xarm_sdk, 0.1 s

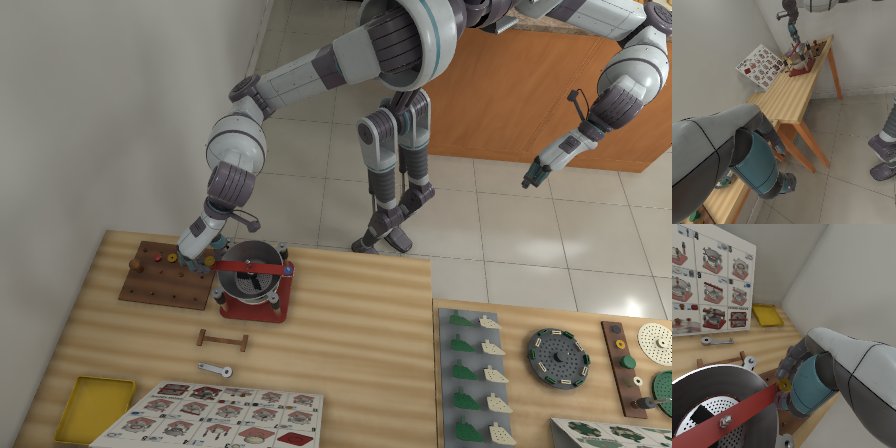R 44 -810 185, 0 0 -100, -12 -99 0, 18, tips 19 38 153, 34 77 154, 9 76 154. L 414 23 225, -2 -2 -100, 2 100 -2, 23, tips 21 -28 153, 22 -88 154, 9 -54 93. Base. Camera 552 -855 1113, -36 34 -87, 64 77 3
right.set_servo_cartesian([44.5, -810.0, 185.4, 179.9, 0.2, -6.8])
right.set_gripper_position(131)
right.move_thumb(19.1, 37.9, 152.7)
right.move_index(33.8, 77.0, 154.0)
right.move_middle(8.7, 76.3, 153.8)
left.set_servo_cartesian([414.1, 23.1, 225.4, -179.0, -1.4, 178.8])
left.set_gripper_position(165)
left.move_thumb(21.5, -27.9, 153.0)
left.move_index(22.1, -88.5, 154.2)
left.move_middle(8.6, -54.3, 92.9)
base.move(0.0, 0.0, 0.0)

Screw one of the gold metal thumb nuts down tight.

right.set_servo_cartesian([43.5, -809.7, 186.4, 179.9, 0.2, 20.2])
right.set_gripper_position(130)
right.move_thumb(20.0, 38.7, 152.5)
right.move_index(33.7, 77.6, 154.1)
right.move_middle(8.8, 75.9, 153.5)
left.set_servo_cartesian([414.1, 23.4, 225.5, -179.0, -1.3, 178.8])
left.set_gripper_position(166)
left.move_thumb(21.3, -27.6, 153.1)
left.move_index(21.8, -88.5, 154.2)
left.move_middle(8.5, -54.2, 92.6)
base.move(0.1, 0.0, 0.0)
